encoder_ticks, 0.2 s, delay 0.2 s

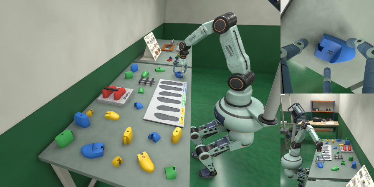R joints 57 16 108 10 46 30, 243 -396 47, -1 -8 -100, -5 -100 8, 90, tips 0 -53 147, 46 26 146, -46 26 146. Torso joints 120. Base. Camera 655 814 598, -3 -84 -54, -100 4 -1
2695,2230,3276,2162,2571,2393,90,0,-53,147,46,26,146,-46,26,146,120,0,0,2048

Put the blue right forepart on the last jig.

2688,2257,3292,2169,2526,2390,90,0,-53,147,46,26,147,-46,26,147,120,0,0,2048
